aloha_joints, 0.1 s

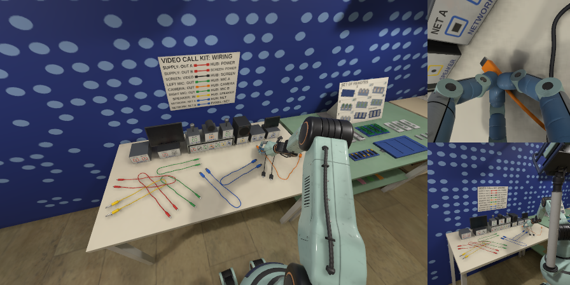R joints 33 55 84 96 34 51, 625 -284 24, 70 14 -70, -68 -14 -72, 0, tips 0 -9 146, 7 3 142, -8 2 143. Torso joints 277. Base. Head -14 44. Camera 52 190 731, 70 -17 -69, -24 -97 0
[0.582, 0.966, 1.472, 1.673, 0.592, 0.898, 0.00, 0.000, -0.009, 0.146, 0.007, 0.003, 0.142, -0.008, 0.002, 0.143, 0.277, 0.000, 0.000, 0.000, -0.244, 0.767]

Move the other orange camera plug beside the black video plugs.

[0.586, 0.910, 1.494, 1.619, 0.592, 0.959, 0.00, 0.000, -0.010, 0.146, 0.000, 0.000, 0.138, -0.001, 0.001, 0.140, 0.277, 0.000, 0.000, 0.000, -0.244, 0.767]
